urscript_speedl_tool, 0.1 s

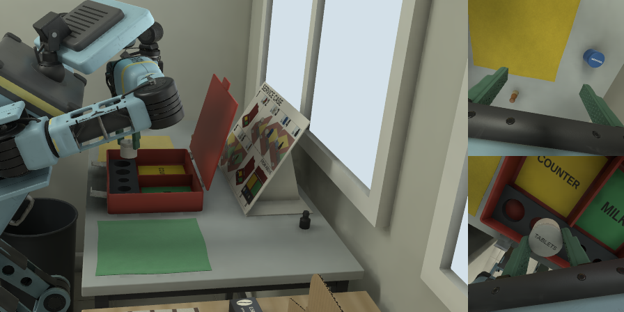R -261 570 1550, 7 99 10, 85 0 -53, 47. L -255 524 1917, 0 100 0, -21 0 98, 110. Base. Camera 1533, 3 36 93, 100 -7 0

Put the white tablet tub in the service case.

speedl(in_tool([0.113, -0.137, 0.040, 0.00, 0.00, 0.00]), a=5) # right
rq_move(157) # right
speedl(in_tool([0.000, 0.000, 0.000, 0.00, 0.00, 0.00]), a=5) # left
rq_move(0) # left
set_base([0.000, 0.000, 0.00])
